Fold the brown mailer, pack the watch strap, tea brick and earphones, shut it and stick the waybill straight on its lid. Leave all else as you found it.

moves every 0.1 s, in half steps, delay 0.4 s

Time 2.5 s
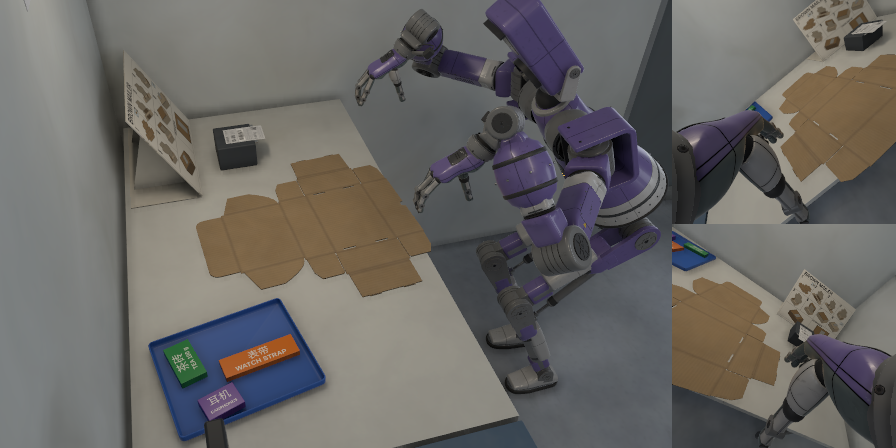C540 R532714642500600500401500486096t515488623i521606624m504606625r487607622e573713702 L559715530500600500599500514096t515512623i521394624m504394625r487393622e615720491

hold
R500496500 L500496500
R500484500e506478505 L500484500e501484502
R503468501e511456509 L503468501e504470502
R503452501e513444508 L503454501e505458504
R503444501e509442503 L501446502e499452506
R500440500e507440500 L498440501e497448507
R500446500e508444502 L500446500e501450504
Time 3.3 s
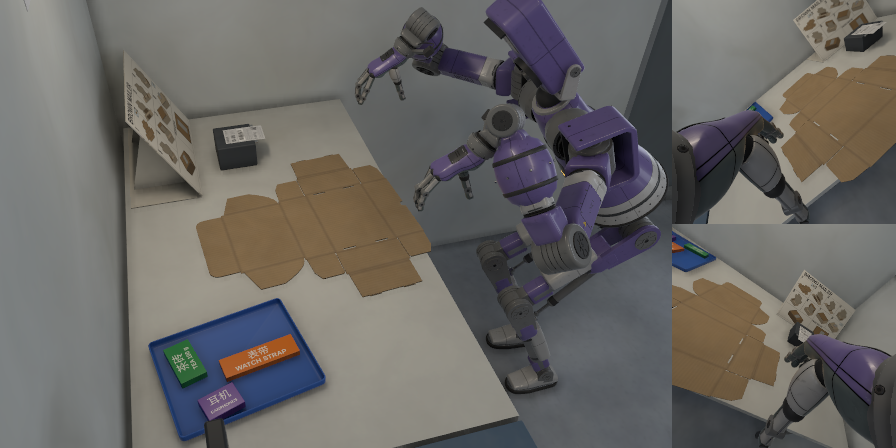C540 R532711642500600500401500486096t515488623i521606624m504606625r487607622e574709702 L560711530500600500599500514096t515512623i521394624m504394625r487393622e615717492

R499454498e508448502 L502452499e504456502
R499452498499500503500e508448502 L499452498499500503500e502456503
R498456501e507454503 L499458498e502460503
R498464501e506462501 L500466500500500500500e502466503
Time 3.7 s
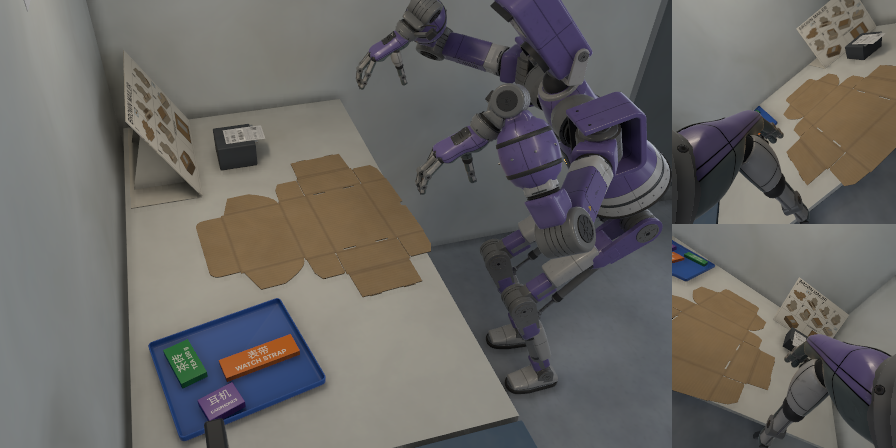C540 R532701642500600500401500486096t515488623i521606624m504606625r487607622e575699703 L560701530500600500599500514096t515512623i521394624m504394625r487393622e615709493

R500462500e506458501 L500462500e502462503
R500458500e506454501 L498458501e502458503
R500460500e506454501 L498458501e502458503
R500470500501500497500e507460503 L500468500e504466502
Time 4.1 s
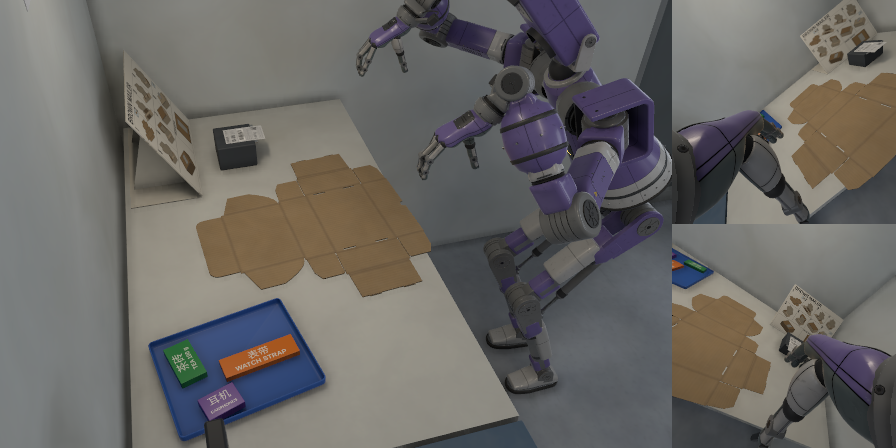C540 R532691642499600500401499486096t515488623i521606624m504606625r487607622e577687703 L560691530499600500599501514096t515512623i521394624m504394625r487393622e616698493

R497482499e508468504 L499480498e508474502
L499496498
R500502500 L498502501500500500500
hold
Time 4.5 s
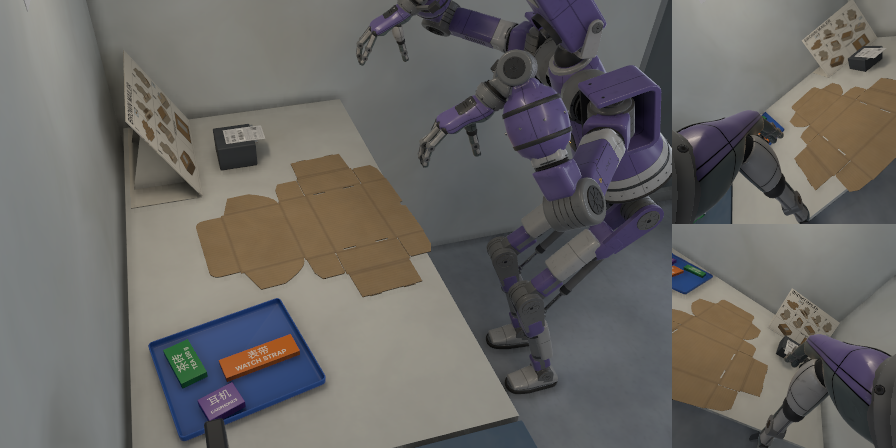C540 R532683642500600500401500486096t515488623i521606624m504606625r487607622e578678703 L560683530499600500599501514096t515512623i521394624m504394625r487393622e616690494

hold
hold
B501499504
B505497517
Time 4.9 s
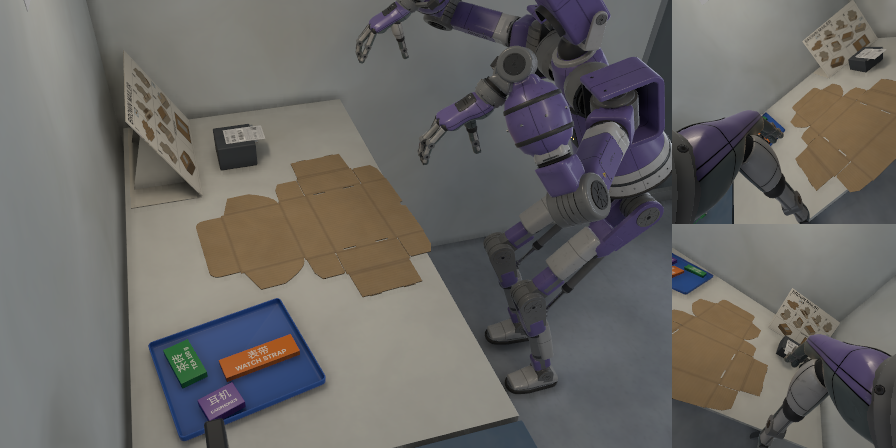C540 R532683642500600500401500486096t515488623i521606624m504606625r487607622e579676704 L559683530500600500599500514096t515512623i521394624m504394625r487393622e617689494

L500498500 B510494534
B513492544
B512492541
B508495525
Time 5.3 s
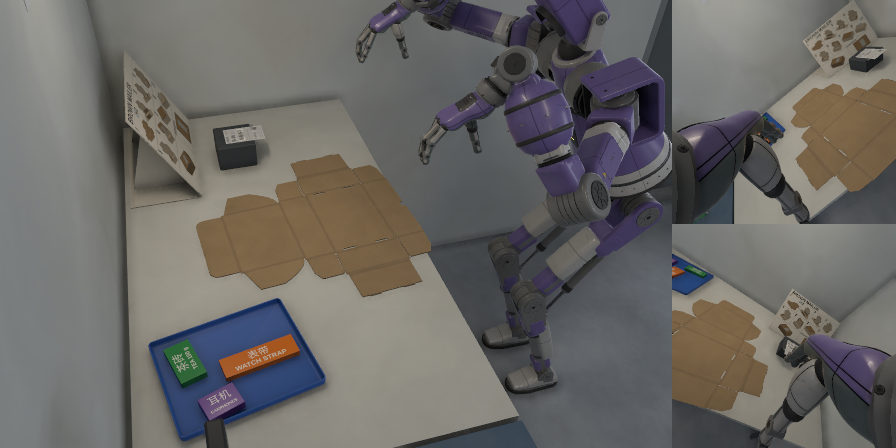C540 R532682641500600500401500485096t515488623i521606624m504606625r487607622e579676703 L560683529500600500599500515096t515512623i521394624m504394625r487393622e617689494

hold
hold
hold
hold
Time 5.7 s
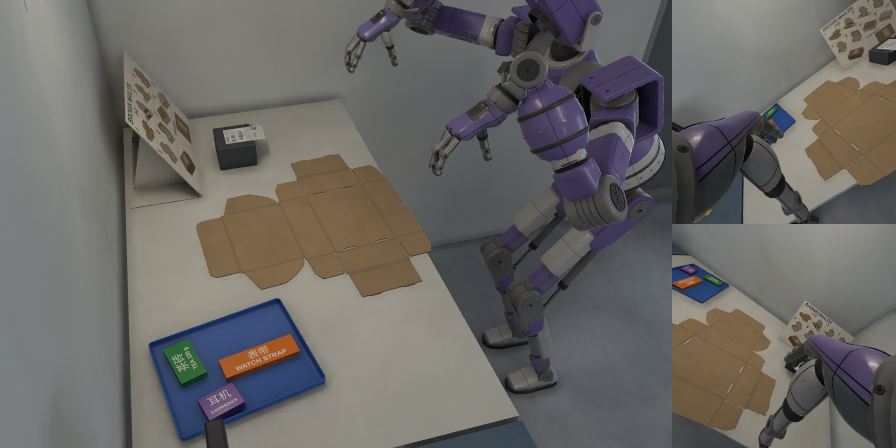C540 R523683628500600500403500474096t515488623i521606624m504606625r487607622e563676694 L564683520500600500596500526096t515512623i521394624m504394625r487393622e626689491

hold
hold
hold
hold
